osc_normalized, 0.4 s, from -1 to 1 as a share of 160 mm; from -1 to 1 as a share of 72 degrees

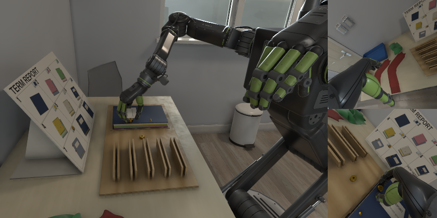R 545 -222 52, 0 0 -100, 99 11 0, 28, tips 16 25 124, 24 68 126, 7 68 126, -10 40 66, -22 39 59. L 442 297 342, 0 0 -100, -100 0 0, 96, tips 15 12 123, 21 -106 124, 4 -106 125, -13 -107 122, -28 -104 102. Base. Camera 760 540 466, -38 -82 -43, -92 39 6

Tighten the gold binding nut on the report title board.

[0.000, -0.001, -0.008, -0.004, -0.001, 0.332, 0.46, -0.003, 0.019, 0.000, 0.000, -0.020, 0.000, 0.000, -0.019, 0.000, 0.000, 0.000, 0.000, 0.000, 0.000, 0.000, 0.000, 0.000, 0.000, 0.000, 0.000, 0.000, -1.00, 0.000, 0.000, 0.000, 0.000, 0.000, 0.000, 0.000, 0.000, 0.000, 0.000, 0.000, 0.000, 0.000, 0.000, 0.000, 0.000, 0.000, 0.000]
